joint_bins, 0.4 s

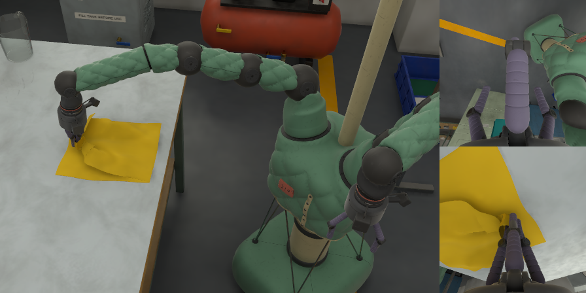R joints 25 61 -9 42 -20 74 -70, 667 -534 846, 6 -6 -100, 74 -67 9, 4. L joints 3 -2 -9 119 -21 72 4, 369 302 1045, 0 0 -100, 0 -100 0, 102. Torso joints 96. Camera 1048 569 2027, -46 -50 -73, -77 64 4

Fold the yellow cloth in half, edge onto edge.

128 128 128 128 128 128 128 89 128 128 128 128 128 128 128 255 128
